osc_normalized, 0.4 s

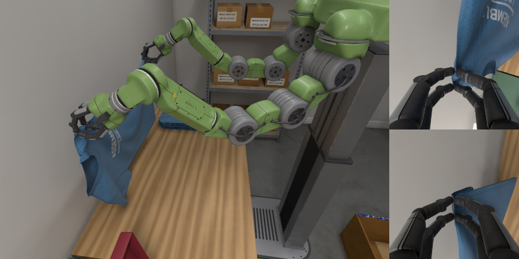R 794 -153 512, 82 2 -57, -57 -1 -82, 0, tips 19 -9 145, 18 6 144, -18 7 144, -18 -8 145. L 780 445 511, 83 2 -56, -56 -1 -83, 0, tips 18 9 144, 18 -6 143, -18 -7 144, -18 7 144. Base. Camera 397 891 868, 12 -80 -59, -99 -14 0

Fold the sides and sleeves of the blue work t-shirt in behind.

[-0.259, -0.007, -0.243, 0.000, 0.055, 0.000, 1.00, 0.000, 0.000, 0.000, 0.000, 0.000, 0.000, 0.000, 0.000, 0.000, 0.000, 0.000, 0.000, -0.260, -0.005, -0.247, -0.004, 0.049, 0.005, 1.00, 0.000, 0.000, 0.000, 0.000, 0.000, 0.000, 0.000, 0.000, 0.000, 0.000, 0.000, 0.000, 0.000, 0.000, 0.000]
